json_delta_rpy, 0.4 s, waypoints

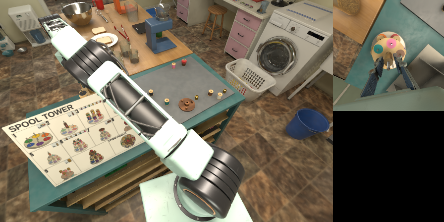R 638 322 154, 0 0 -100, -48 -88 0, 35. Base. Head -18 54. Camera -11 113 697, 56 -18 -81, -30 -95 0

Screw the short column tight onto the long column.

{"arm": {"position": {"x": -0.2, "y": -0.1, "z": -0.1}, "rotation": {"roll": 0.0, "pitch": 0.0, "yaw": 51.4}}, "base": {"forward": -0.1, "left": 0.1, "turn_left": 0.0}}
